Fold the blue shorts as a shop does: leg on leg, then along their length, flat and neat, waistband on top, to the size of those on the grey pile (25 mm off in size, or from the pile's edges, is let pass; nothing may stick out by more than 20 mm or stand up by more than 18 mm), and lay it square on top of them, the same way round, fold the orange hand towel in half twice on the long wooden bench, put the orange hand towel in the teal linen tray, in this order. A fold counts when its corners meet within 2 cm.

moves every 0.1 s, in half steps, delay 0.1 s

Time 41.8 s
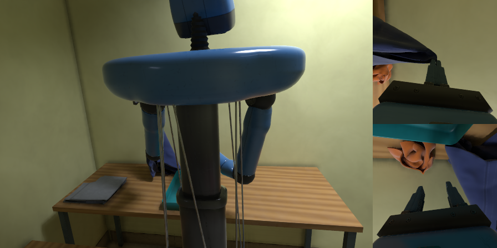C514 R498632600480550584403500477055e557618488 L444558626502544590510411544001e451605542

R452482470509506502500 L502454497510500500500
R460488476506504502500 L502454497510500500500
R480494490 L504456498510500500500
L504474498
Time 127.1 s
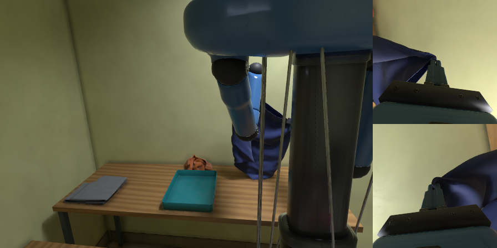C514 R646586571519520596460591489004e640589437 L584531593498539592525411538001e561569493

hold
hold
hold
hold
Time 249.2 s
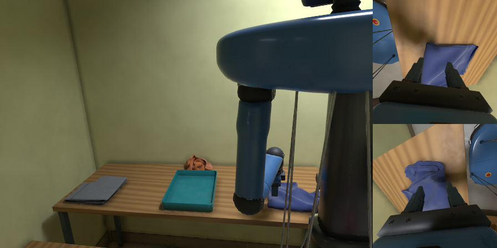C514 R650653491508594534471535411055e666608394 L599653507514594532526465590055e545609423

hold
R500506500499500502505 L500504500500500500505
R499512502 L500512503
R496522505 L502524504499502502500
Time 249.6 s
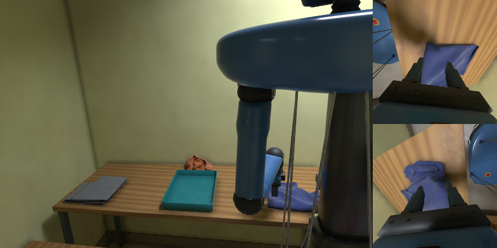C514 R650655491507594534471534411055e666608394 L599654507514594532526465590055e545609423

R497534508497500500500 L503534505
R498544509497498500500 L504544508497502500500
R497548510497498500500 L502550507
R497550510 L504550508
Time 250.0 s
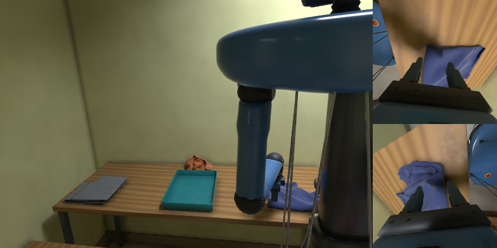C514 R650661493507594532471533410060e666608396 L599661508513594531528467590060e546609425

R495548509499498502500 L504550508497502500500
R495544506498498503500 L503546505
R498536506 L502538504499502502500
R499526504 L502526501
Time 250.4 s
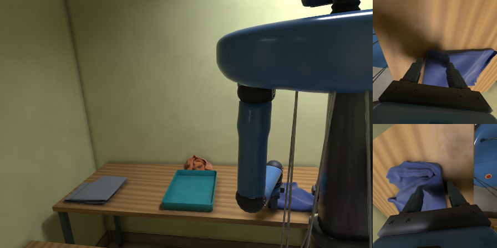C514 R649673495505595531472531409060e665609399 L600673510513595529529469590060e548610427

R498516503 L500514500
R497506500498500499500 L500506500
R500500500
hold
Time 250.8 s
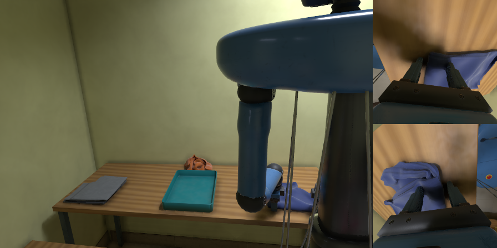C514 R648676495506595530472530409060e664609401 L600676510513595529530469590060e548610428

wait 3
R500500500 L500500500
R500502500 L500502500
R499504502 L502504501
R499504502 L502504501
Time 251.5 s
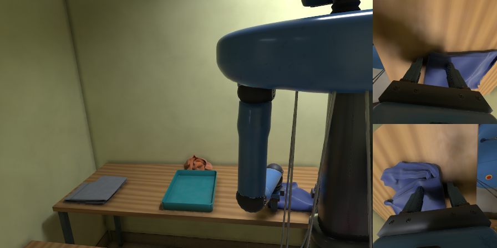C514 R649676495506595530472530409060e664609401 L600676510513595529530469590060e548610428

R502504501 L502504501
R502504501
hold
hold
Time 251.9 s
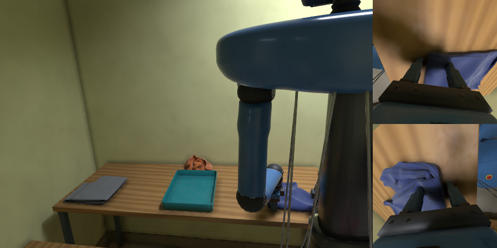C514 R648677495506595530472530409060e664609401 L600677510512595528530469590060e549610428

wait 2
R502504504502500501483 L502504504500500500483
R504504508 L504504508
R503504510 L503502510501500498500
hold
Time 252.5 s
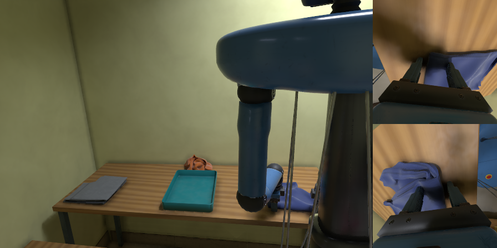C514 R649677496505595530471530409061e664609402 L600677510512595528530470591061e549610429

hold
R502500501
hold
hold
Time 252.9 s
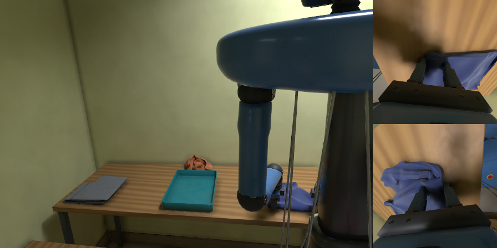C514 R649677497505595530472530409043e664610402 L601677512513595528530469590043e549610429

hold
hold
hold
R500502503500500500490 L502500501500500500490
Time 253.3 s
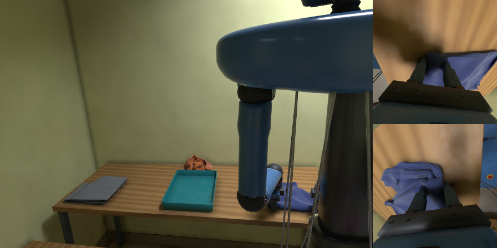C514 R649677497505595530472531409043e664610402 L601677511513595529530469590043e549610429

R501502506500500500490 L503502505500500500490
R502502507500500500490 L502504507500500500490
R502504504498500499490 L501504506500500500490
hold
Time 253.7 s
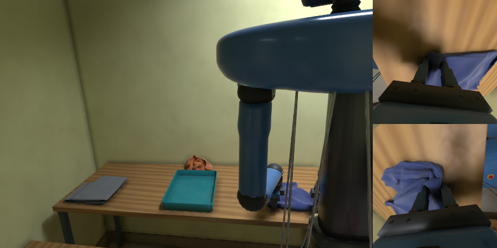C514 R649677498505595530472531409033e664610403 L601677512513595529530469590034e550610430

R500502500500500500503
hold
R502502501
hold
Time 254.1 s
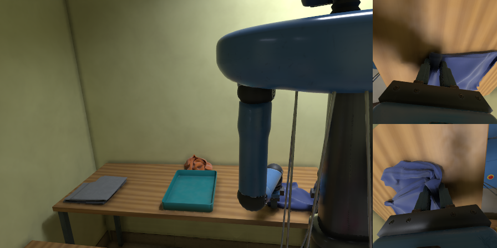C514 R649678498505595530472530409025e663610403 L601678512513595529530469590027e550610430

L502502501500500500504
hold
hold
hold
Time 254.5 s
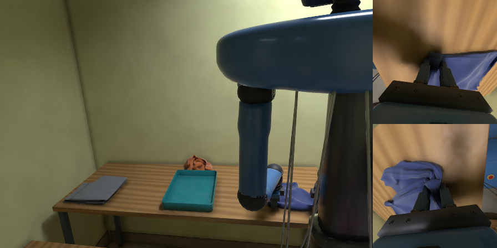C514 R649678498505595530472530409028e663610403 L601678512513595529530469590027e550610430

R502502504500500500490 L500500503500500500490
R503502510500500500490 L503502510500500500490
R503502510500500500490 L504502511498500499490
hold
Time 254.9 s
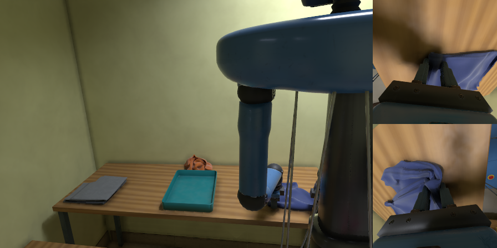C514 R649678498505595530472530409028e663610404 L601678513513595529530469590032e550610431

L500502503500500500490
R502502501500500500490 L500502500502500501490
R502504501500500500490 L500502500500500500490
R502504501500500500490 L499502502500500500490
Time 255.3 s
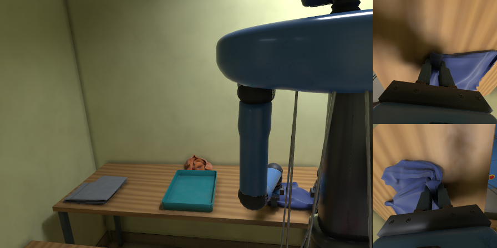C514 R649678500505595530472530409019e663610404 L602678514513595528530469590022e551610431

L500504503500500500492
R501504498498500499493 L502506501499500502492
R501506498498500499493 L502504501499500502492
R502508497497500500494 L499504502500500500493
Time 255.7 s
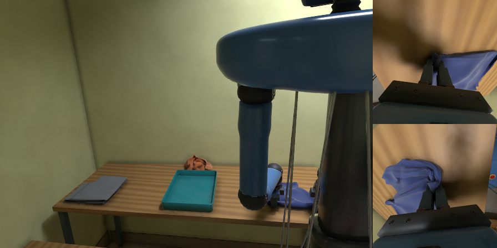C514 R649677500505595531472531409011e663610405 L602678514513595528530469590013e551610431

R502506497497500500494 L500506500500500500495
R502508497498502499495 L500506500498500499494
L500506500497500500495
R502508497497500500500 L500508500499500502495
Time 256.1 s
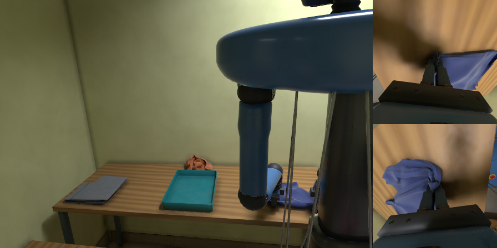C514 R649677500505595531472531409010e663610404 L602677514514595529530468590009e551610431

L500508500499500502495
L500508500497500500495
L500508500
hold
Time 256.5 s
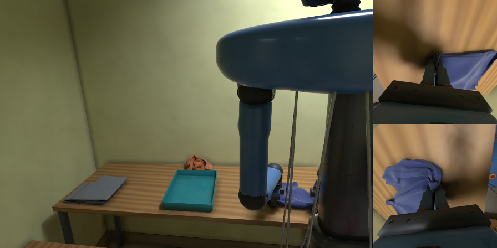C514 R649677500505595531472531409011e663610404 L602677514513595529530468590009e551610431

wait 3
R503502500498500499500 L500504500500500500500
R503496502501500498500 L500496503503498500500
R505486507505502497500 L501484508506498499500
R506472512509502495500 L503472512510498497500
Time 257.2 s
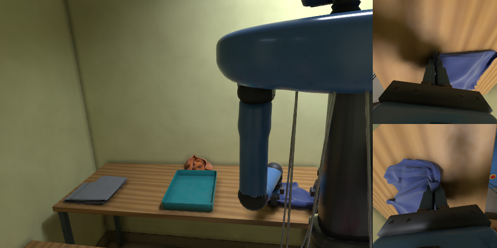C514 R650677500505595532472532409010e663610404 L602677514513595530529468590009e551610431

R505460517512500494500 L504460518512496494500
R504454518514500495500 L505452519515496494500
R504452518517502495500 L505450519517498495500
R504452518517502495500 L504452518515498497500
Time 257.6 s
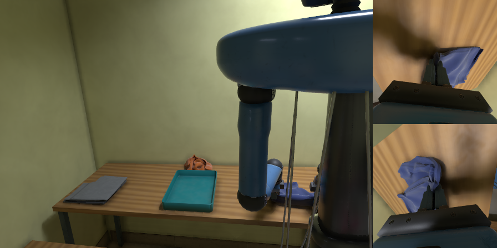C514 R651669504509591540473540413009e664610403 L603668518516591538526459587008e550610429

R504452518515502494500 L502452520517496495500
R504452518517502495500 L502452520517498495500
R504454518517500495500 L504452518517500495500
R504454521518500494500 L502452517517498495500
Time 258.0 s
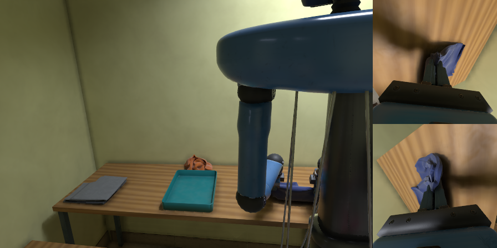C514 R651658507513586550473552419009e665609401 L604658522518585549523448582008e548610427

R504452521518500494500 L502450517518498494500
R505450519518500494500 L502450520518500494500
R505450517517502495500 L504450521517500495500
R503452515517502495500 L504450521517498495500
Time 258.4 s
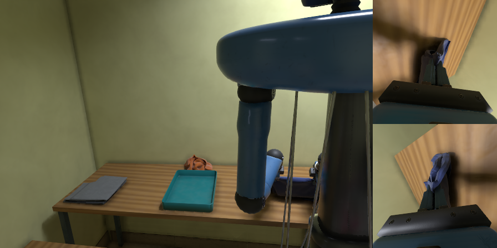C514 R652648512516578561476563426009e665609400 L604647526521578559520437575008e547609426

R505456517517500495500 L504456518517498495500
R505464517514500495500 L502464514515500497500
R503474512510502497500 L503474510510500497500
R501484506507500498500 L501484506507500498500
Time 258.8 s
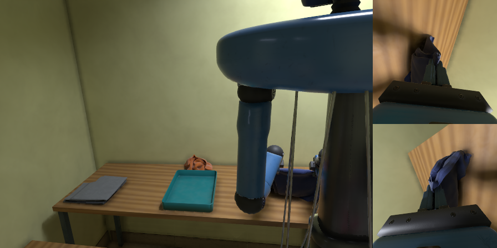C514 R653639515518571568477571433009e666609399 L605638530523570567518429568007e547609425

R502492501 L500492503
hold
R500498500 L500500500
hold
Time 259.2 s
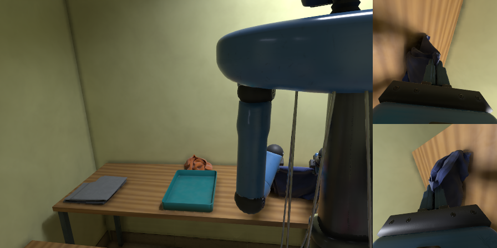C514 R653636516519568571478573436009e666609399 L605635531524567570517426565007e546609425

hold
hold
hold
hold
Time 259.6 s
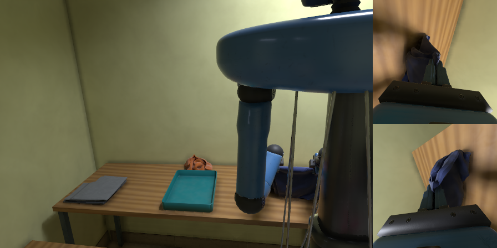C514 R653636517519568571478573436009e666609399 L605636531524568570517426565007e547609425

R502494501501500498500 L500494500503498500500
R505486504504500498500 L503486502
R505474509506498499500 L505476504506496499500
R507462513508496499500 L506464505508494499500
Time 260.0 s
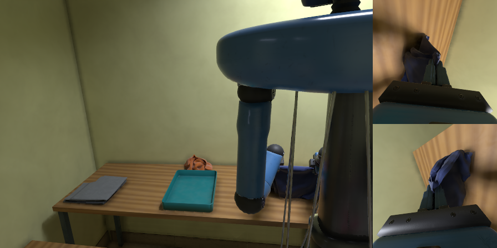C514 R653635517519567571479574436009e666609400 L605635531523567571517426565007e547609425

R509454517510494497500 L508454503511492499500
R511448519512492497500 L508450503512492497500
R511448519512492497500 L508450506512492497500
R511450519512494497500 L509448507512492497500
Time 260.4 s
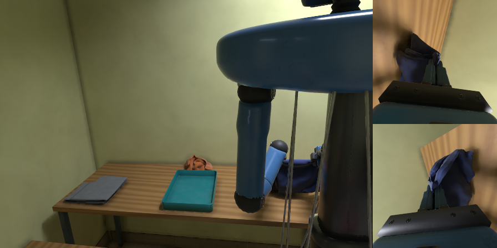C514 R656625521517561577482579441009e664609400 L607625532520561577512421560007e547610427

R511448519514494498500 L508448509512492497500
R511448519514492498500 L507448511512492497500
R511446521512492497500 L510448510511492499500
R511446521512494497500 L511446506511492499500
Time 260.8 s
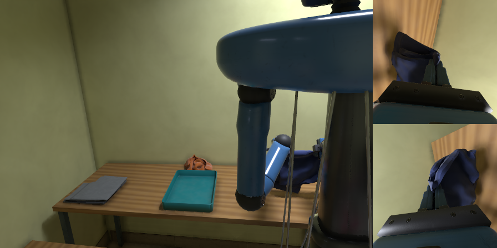C514 R658614525513554583487584448008e663609402 L609614534517554583507416553007e548610430

R511446519512494497500 L511446506514492498500
R511446519512494497500 L509446505514492498500
R511446519511492499500 L508446503512492497500
R510450520511492499500 L506448505512492497500
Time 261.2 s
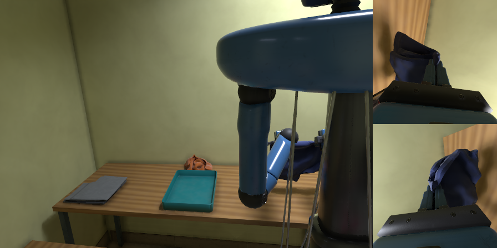C514 R660602529510546588491589455008e662610406 L611602536512546588503411546007e552610435

R509454517511494499500 L506454505511492499500
R509458515511496499500 L506460505508494499500
R505470509508496499500 L505472504507496498500
R503482505 L502484501506498499500
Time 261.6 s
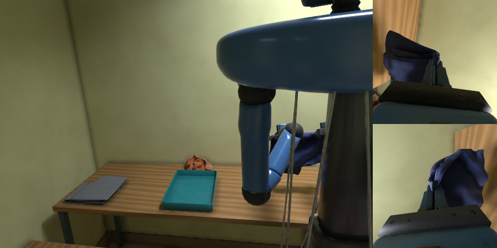C514 R662593533506540592493592461008e661610411 L612593537508540592500408540007e556611438

L500492500
R500496500
hold
R500498500
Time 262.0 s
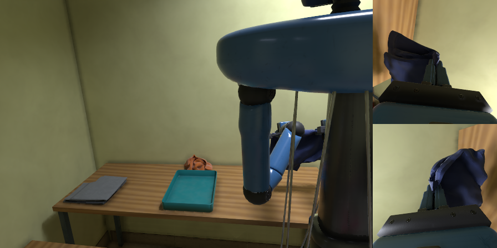C514 R663590534505538592494593463008e661611412 L613590537507537593499407537007e557611439

hold
hold
hold
B501501501
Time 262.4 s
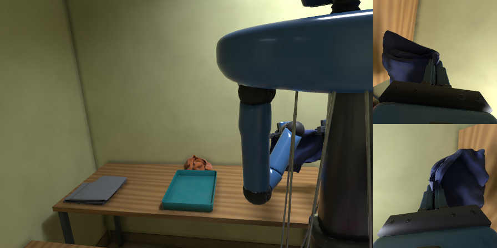C514 R663590534505538592494593463008e661611412 L613590537507537593499407537007e557611439

B503509509
B506522522
R492498504501500498500 B509535535
B512546545
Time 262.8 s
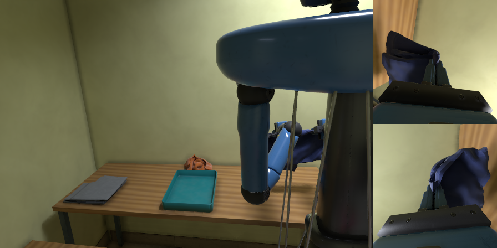C514 R659590536503537593494593463008e656611416 L609590538505537593499407537007e552611440

B514554552
B515557556
B514555556
R505498494 B512550551
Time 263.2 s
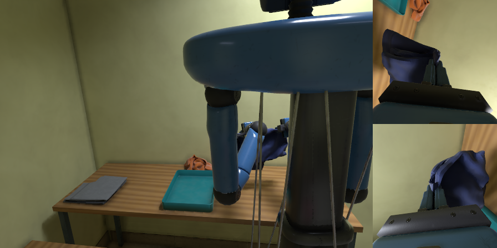C514 R619590553490537592501593462008e633611434 L569591547492537592493407537007e526611441

B510542542
B508530530
B505516517
B503505508
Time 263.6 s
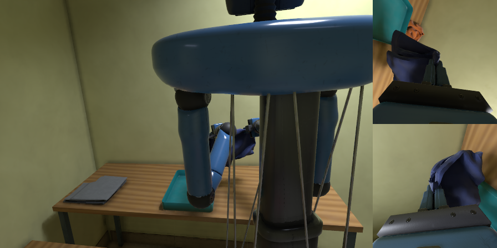C514 R575590562476537590507593463008e612611445 L527591549478537590487407535007e505611439

B504501508
B509504515
L502498501500498500500 B515508523
B520511532
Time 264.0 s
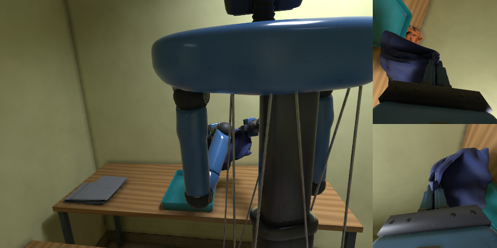C514 R571590564473537589507593463008e609611449 L524590549475537590487407535007e502611439

B523514540
B527517546
B530518552
L502498497 B533519557
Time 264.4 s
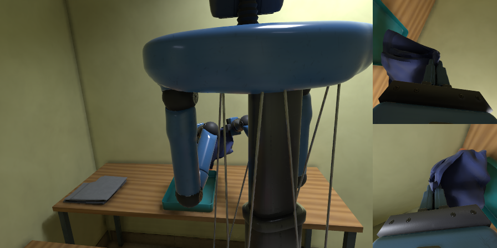C514 R545590574463537585512593464008e598611464 L499590554464537585482407533007e494611442

B535521561
B537523565
B538524568
B539524569
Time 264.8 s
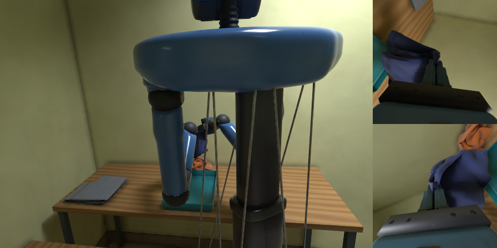C514 R506590583447537576518593467008e579611484 L465590555448537577477407529007e480611443

B539524569
B539524568
B538523567
B536522564
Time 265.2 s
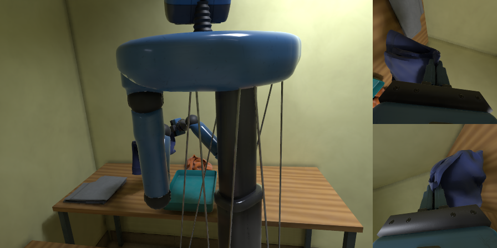C514 R460590584432537564525593472008e552611503 L425591547433537565471407523007e464611441

B534521560
B531519555
B528517549
B525514543
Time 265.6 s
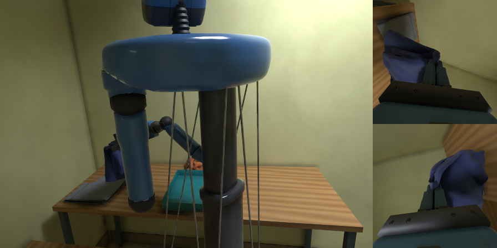C514 R424590577423537551529593476008e526611514 L396591536424537553467407518007e451611437

B521512536
B516509528
B511506520
B507503512
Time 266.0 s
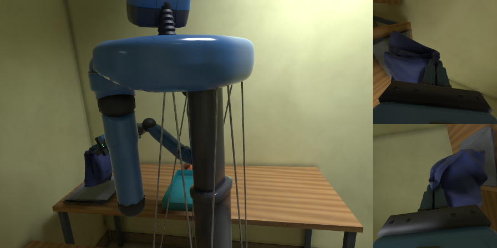C514 R397590568417537541532593480008e509611518 L375591523417537542465407514007e443611433

hold
hold
hold
hold
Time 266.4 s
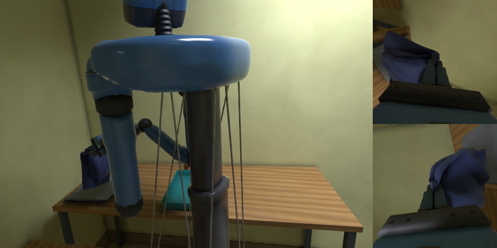C514 R393590566416537539532593481008e506611518 L372590521416537540465407513007e442611432

hold
hold
hold
hold
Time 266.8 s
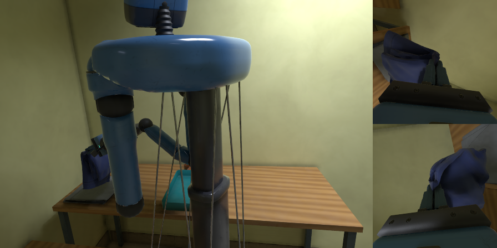C514 R393590566416537539532593481008e506611518 L372590521416537540465407513007e442611432

hold
hold
hold
hold
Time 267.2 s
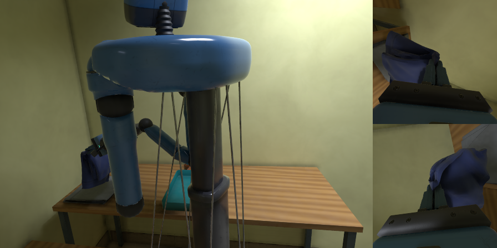C514 R393590566416537539532593481008e506611518 L372590521416537540465407513007e442611432

hold
hold
hold
hold
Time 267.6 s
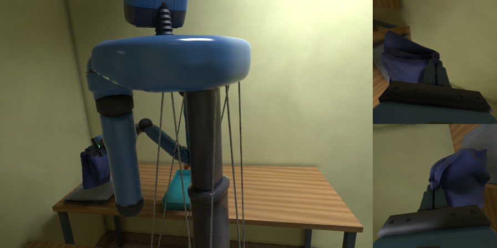C514 R393590566416537539532593481008e506611518 L372590521416537540465407513007e442611432

hold
hold
hold
hold
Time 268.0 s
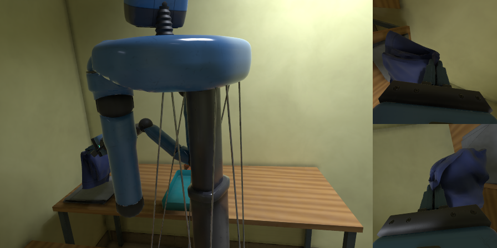C514 R393590566416537539532593481008e506611518 L372590521416537540465407513007e442611432

hold
hold
hold
hold
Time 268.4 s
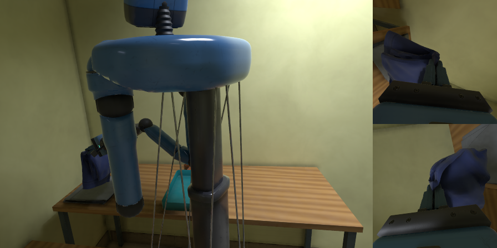C514 R393590566416537539532593481008e506611518 L372590521416537540465407513007e442611432

hold
hold
hold
hold
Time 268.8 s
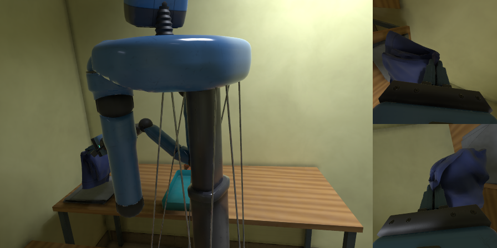C514 R393590566416537539532593481008e506611518 L372590521416537540465407513007e442611432

hold
hold
R495498503 L498500503
R488498509 L492500507
